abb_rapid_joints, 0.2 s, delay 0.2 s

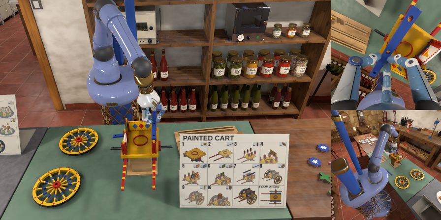R joints -23 33 7 89 1 55 119, 507 266 250, 0 10 -99, -1 -99 -10, 14, tips 0 -21 147, 8 8 144, -8 8 143. Torso joints 595. Base. Camera 1360 317 937, -80 1 -60, 2 100 -2
MoveAbsJ [-22.9,32.9,7.5,88.9,1.5,55.5,118.8], vmax, fine, tool0;
g_MoveTo 13.5;
Set_thumb [0.0,-20.8,146.8];
Set_index [8.1,8.4,143.7];
Set_middle [-8.3,8.4,143.4];
Set_torso [594.9];
Set_base [0.0,0.0,0.0];

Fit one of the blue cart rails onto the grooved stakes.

MoveAbsJ [-22.9,33.2,7.4,89.7,1.5,54.2,118.7], vmax, fine, tool0;
g_MoveTo 0.0;
Set_thumb [0.0,-10.7,142.7];
Set_index [5.3,3.2,141.0];
Set_middle [-6.3,2.6,141.4];
Set_base [0.0,-0.1,0.0];
